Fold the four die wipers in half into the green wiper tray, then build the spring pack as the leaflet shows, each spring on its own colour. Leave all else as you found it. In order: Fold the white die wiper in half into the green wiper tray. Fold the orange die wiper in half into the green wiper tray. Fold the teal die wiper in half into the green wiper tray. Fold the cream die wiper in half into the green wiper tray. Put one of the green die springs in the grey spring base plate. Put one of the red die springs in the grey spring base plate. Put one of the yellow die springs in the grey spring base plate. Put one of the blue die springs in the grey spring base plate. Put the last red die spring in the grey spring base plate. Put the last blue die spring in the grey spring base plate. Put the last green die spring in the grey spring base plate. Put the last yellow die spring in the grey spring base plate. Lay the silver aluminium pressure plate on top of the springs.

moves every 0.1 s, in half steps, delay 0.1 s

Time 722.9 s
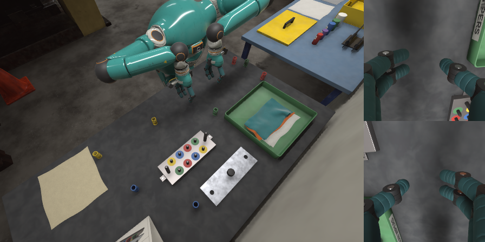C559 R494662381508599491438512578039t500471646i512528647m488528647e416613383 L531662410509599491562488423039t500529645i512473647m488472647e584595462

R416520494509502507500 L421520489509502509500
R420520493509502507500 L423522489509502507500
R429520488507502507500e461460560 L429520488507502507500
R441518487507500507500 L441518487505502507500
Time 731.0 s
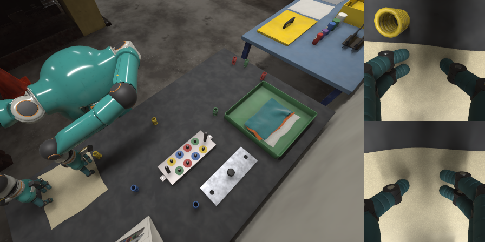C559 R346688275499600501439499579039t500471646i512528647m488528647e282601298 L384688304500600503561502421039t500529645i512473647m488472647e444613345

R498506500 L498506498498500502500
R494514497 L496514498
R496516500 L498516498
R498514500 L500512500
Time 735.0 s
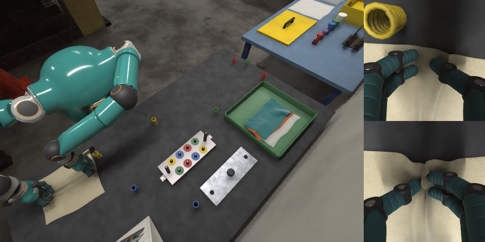C559 R346692274499600501439498579007t500487644i512512645m488512645e283602297 L384692304499600501561502421011t500514644i512485646m488486646e444615345

Ri500505503m500505503 Li500512495
Rt500494503i500506503 Lt500493497i500507498m500507498
Rm500506502 Lt500513506i500492504m500491504
Rt500498501i500503501m500503501 Lt500511506m500492504
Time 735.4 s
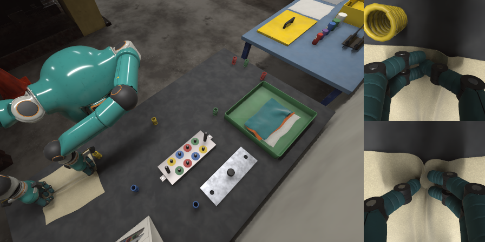C559 R346692274499600501439499579009t500486645i512512646m488512646e283602297 L384693304499600502561502421000t500504641i512493643m488493643e444616345

Rt500503499i500498500m500498500 Li500493504m500492504
Rt500506498i500496499m500495499 Lt500507504i500494504m500493504
R498508502t500507497i500495498 Lt500508503i500495503
Ri500496499m500496499 Lt500507503i500494503m500494503
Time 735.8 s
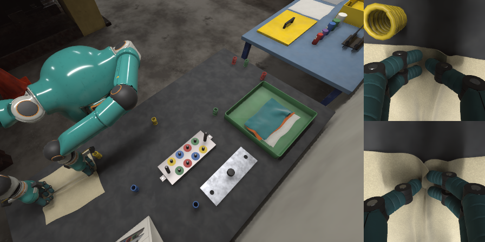C559 R346692275499600501439498579002t500490644i512510645m488510645e283602297 L384692304499600501561501421004t500511645i512490646m488490646e444615345

Rt500508497i500493498m500493498 Lt500500501i500499501m500499501
Rt500513494i500489496m500489496 Lt500494498i500504499m500504499
Rt500514493i500489495m500488495 Lt500489495i500508497m500508497
Rt500513494 Lt500490496
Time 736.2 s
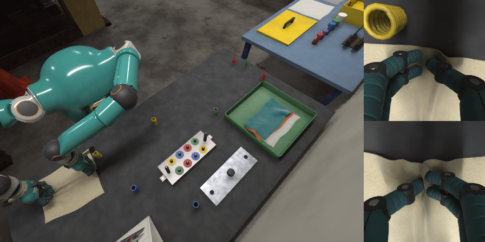C559 R346692275499600502439498579000t500491643i512509645m488509645e283602297 L384692304499600502561502421000t500505642i512493645m488494645e444615345

Rt500520488i500483492m500483492 Lt500485493i500511495m500511495
Rt500523486i500481491m500481491 Lt500481489i500517492m500516492
Ri500481491m500481491 Lt500481488i500518491m500518491
Ri500482491 Lt500504505i500499503m500500503
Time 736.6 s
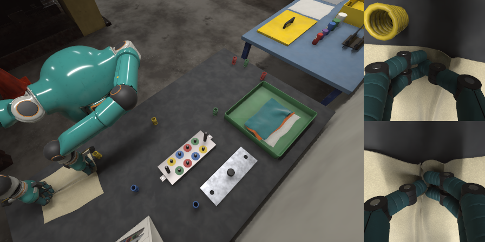C559 R345692275499600502439498579000t500494642i512507644m488508645e283602297 L384693304499600502561502421000t500499641i512496644m488496644e444616345

Li500499503m500499503
Lt500503504i500500503m500500503
Lt500498501i500503501m500503501
Li500504501m500504501
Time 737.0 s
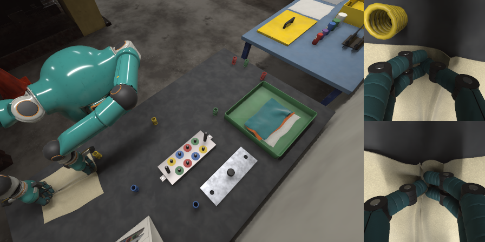C559 R345692275499600501439498579000t500494642i512507644m488508645e283602297 L384692304499600501561502421000t500503646i512496647m488496647e444615345

Lt500495497i500504498m500504498
Lt500483490i500513493m500514493
Lt500473482i500521487m500522487
Lt500472481i500523487m500523487
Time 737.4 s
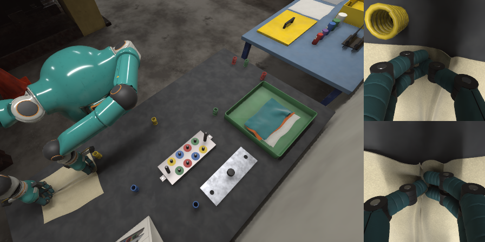C559 R345692275499600501439498579000t500494642i512507644m488508645e283602297 L384692304499600502561502421000t500500644i512497646m488498646e444615345

Lm500523487
Lt500476483
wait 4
Lm500521488
hold
hold
L504498496500502500500
L504490496t500480486i500519489m500519489
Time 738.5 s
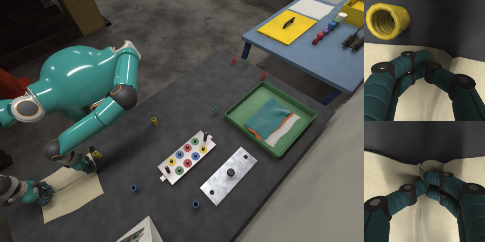C559 R345692275499600502439498579000t500495642i512507644m488508645e283602297 L384692304499600502561502421000t500497643i512499645m488500645e444615345

L500480498500504500500t500487491i500512493m500512493
L498474500500504500500t500500498i500502498m500502498
L500476498500504500500t500517502i500487501m500487501
L500484496500506500500t500509502i500494501m500494501
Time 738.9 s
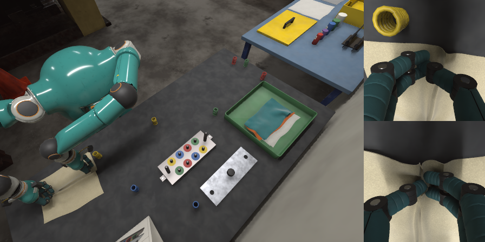C559 R345692275499600502439498579000t500495642i512507644m488508645e283602297 L384687304499600502559502419000t500500642i512497645m488497645e444613345

L501490492500510500500t500516503i500487501m500487501
L499494490502510500500t500508502i500494501m500494501
L499498488502510500500t500513501i500488501m500488501
L499500488502510500500t500504501i500496501m500496501
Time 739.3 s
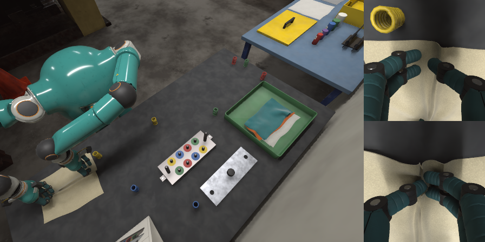C559 R345692275499600502439498579000t500495642i512507644m488508645e283602297 L384685302499600502552503415012t500515645i512486646m488486647e443613345

L499500488502510502500t500511500i500489500m500489500
L499504490500508502500t500515500i500485500m500485500
L501510494500504500500
L500514498
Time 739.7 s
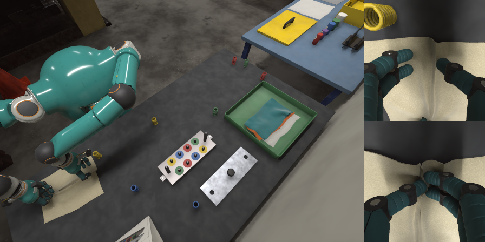C559 R345692275499600502439498579000t500495642i512507644m488508645e283602297 L384686300498600503548504412041t500530646i512472647m488472647e442615344

L500518498t500503500
L500522498
L500520498
L500516498
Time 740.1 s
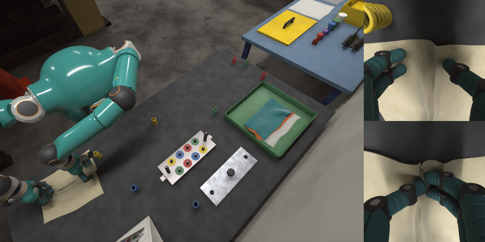C559 R345692275499600502439498579000t500495642i512507644m488508645e283602297 L384690300499600503548504412047t500533646i512468647m488468647e442617344

L500514500
L500512500
L500510500
L500512500
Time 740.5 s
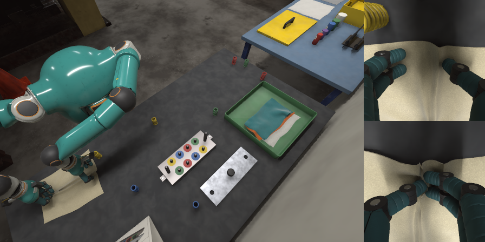C559 R345692275499600501439498579000t500495642i512507644m488508645e283602297 L384692300499600502548502412047t500532645i512468647m488468647e442618344

Li500501500m500501500
Lt500495499i500505499m500505499
Lt500489498i500509498m500510498
Lt500484496i500513497m500512497
Lt500482496i500513497m500512497
